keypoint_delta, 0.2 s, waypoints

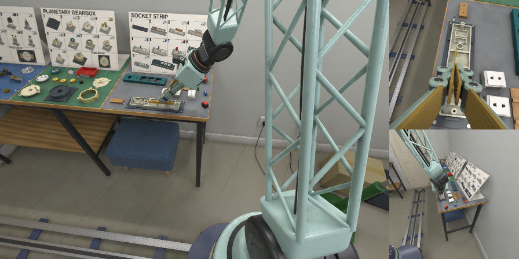R -141 534 629, -64 76 8, 12 0 99, 1. Base. Camera 590, 0 77 64, 100 0 0

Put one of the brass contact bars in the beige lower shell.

R500504500500500504500500496 B500500500
